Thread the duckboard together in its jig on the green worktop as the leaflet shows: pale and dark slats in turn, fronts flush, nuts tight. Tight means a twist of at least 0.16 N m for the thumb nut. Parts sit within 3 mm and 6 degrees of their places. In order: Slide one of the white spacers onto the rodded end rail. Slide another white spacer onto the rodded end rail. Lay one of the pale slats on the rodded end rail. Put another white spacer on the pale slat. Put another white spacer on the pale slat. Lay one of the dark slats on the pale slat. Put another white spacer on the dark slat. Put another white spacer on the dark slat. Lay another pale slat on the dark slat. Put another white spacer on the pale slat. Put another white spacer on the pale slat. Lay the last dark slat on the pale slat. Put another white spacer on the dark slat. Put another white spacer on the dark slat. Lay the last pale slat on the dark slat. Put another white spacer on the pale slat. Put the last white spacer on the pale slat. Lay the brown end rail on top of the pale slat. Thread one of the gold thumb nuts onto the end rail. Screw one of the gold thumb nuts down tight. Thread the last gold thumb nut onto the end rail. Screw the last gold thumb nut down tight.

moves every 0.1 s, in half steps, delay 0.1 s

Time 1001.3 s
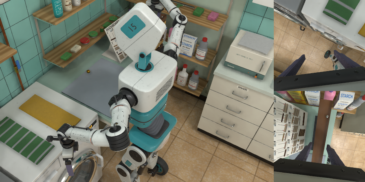C545 R540781718501600500586499448065e578741657 L428831443499600498492502600128e489731415

R500486500
hold
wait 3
R501502502
hold
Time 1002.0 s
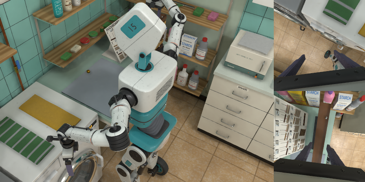C545 R540777718501600500586499448065e577739657 L428831443499600498492502600128e489731415

R501502502
hold
hold
hold
R484496488499494498500
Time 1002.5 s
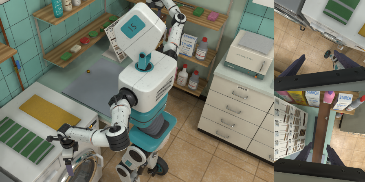C545 R540778718501600500586499448065e577739657 L428831443499600498492502600128e489731415

R466492475499486498500
R445488462500476500500
R433486450498468501500e492486498
R430486447498466501500
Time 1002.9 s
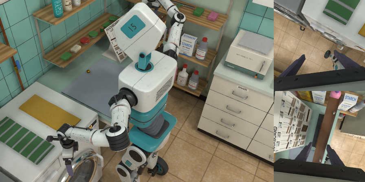C545 R531776712502600500592498460065e576739657 L428831443499600498492502600128e489731415

R431488449498466501500
R434492447498466501500
R438496443498466501500
R445502437498468501500
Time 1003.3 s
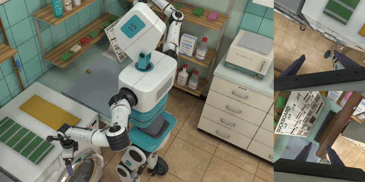C545 R516773700502600500599498486065e572736657 L427831443499600498492502600128e489731415

R449510432498468501500
R452512430499466503500
R454512429498466501500e495494498
R455514431498466501500
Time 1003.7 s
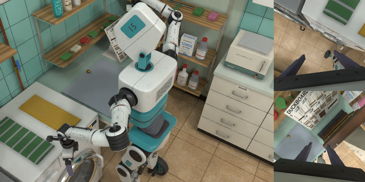C545 R504775685501600500599499511065e570736657 L428831443499600498492502600128e489731415

R457516430498466501500
R462526432498468501500
R469534432498468501475
R475544434498468501500
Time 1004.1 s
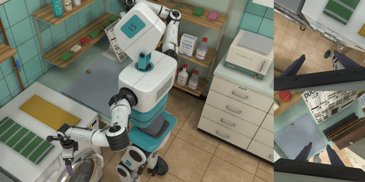C545 R495780670502600500593498536065e567735657 L428831443499600498492502600128e489731415

R478550432498468501500
R480552431498468501500e492504502
R479552429498470501500
R481552428498470501500
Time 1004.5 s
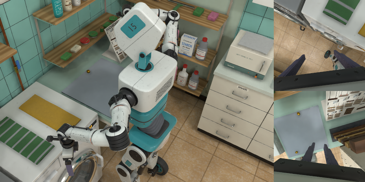C545 R490791654501600501582498558040e565736658 L428831443499600498492502600128e489731415

R481554428498468501500
R482552430498468501500
R482552430498468501500
R481554428498468501500e459498500
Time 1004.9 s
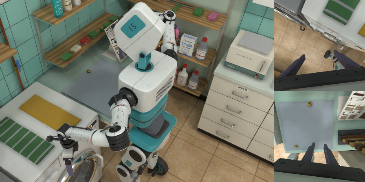C545 R486802640501600501568499574040e560737659 L428831443499600498492502600128e489731415

R482556430500470500500
R482554430500470500500
R480552431498468501500
R478550432498468501500
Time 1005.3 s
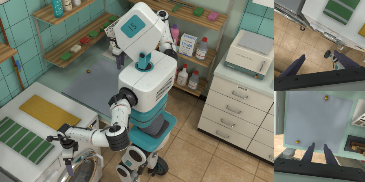C545 R482814624502600501548498588040e548737659 L428831443499600498492502600128e489731415

R480552431498468501500
R485552431499468503500
R488550429499468503500e435510481
R492550429498468501500
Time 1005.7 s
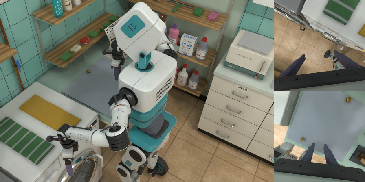C545 R477827606501600501522499598040e534740656 L427831443499600498492502600128e489731415

R494548428498468501500
R493548426498466501500
R493546426498466501500
R496548431498468501500
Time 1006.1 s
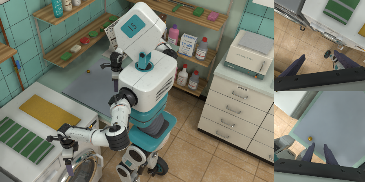C545 R476838589501600501496499600040e518744650 L428831443499600498492502600128e489731415

R496550438498472501500
R498552455500480500500e454526466
R500550475500488500500
R499538489
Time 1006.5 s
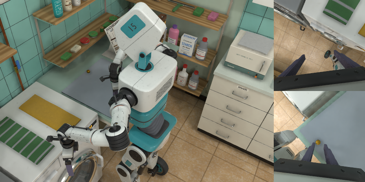C545 R476847578501600501479499598040e505751642 L428831443499600498492502600128e489731415

R501524497498498501500
R500512500
hold
hold
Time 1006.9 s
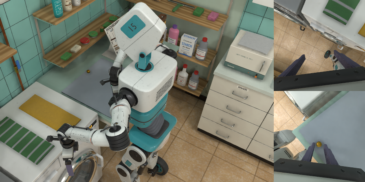C545 R476853577501600500476500597040e503755641 L428831443499600498492502600128e489731415

hold
R502506499501500502500
R505512497
R505518497
R502518499
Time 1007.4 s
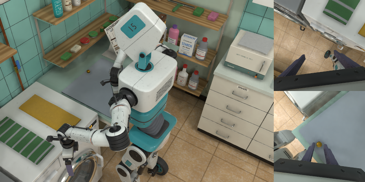C545 R476855576500600501476499597040e503755641 L428831443499600498492502600128e489731415

R500518500
R499516498
R499514498
R500510500
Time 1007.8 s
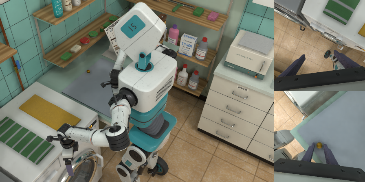C545 R476859576500600501476499597040e502758640 L428831443499600498492502600128e489731415

hold
R500502500
R500500500500500500460
hold
hold
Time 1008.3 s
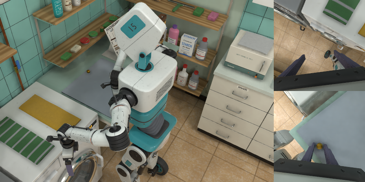C545 R476860576500600501476499597040e502759640 L428831443499600498492502600128e489731415

hold
hold
hold
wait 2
R500480500
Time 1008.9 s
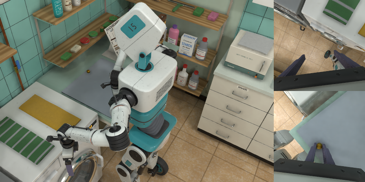C545 R476860576500600501476499597026e502759640 L428831443499600498492502600128e489731415

R501458502
R500438509502498499500
R502428520502494499500e525446516
R505430538500490500500
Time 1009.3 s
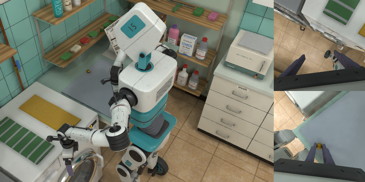C545 R476850578500600501475499597026e504754641 L428831443499600498492502600128e489731415

R508438555500486500500
R506442565500482500500
R506446568502482499500
R507446570501482497500
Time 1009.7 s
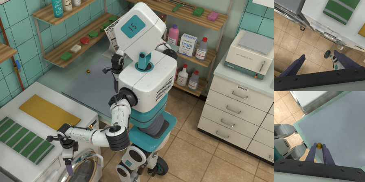C545 R478836590499600501464499593026e516744649 L428831443499600498492502600128e489731415

R508446569501482497500
R508444569500482500500
R510442568500482500500
R514442570502482499500e568484515
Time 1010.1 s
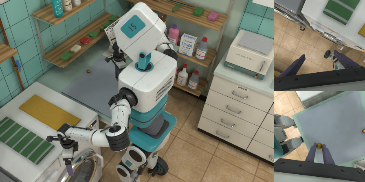C545 R480824605499600500451499587026e533740656 L428831443499600498492502600128e489731415

R515444572502484499500
R518446570502484499500
R522448568502484499500
R522446568502484499500
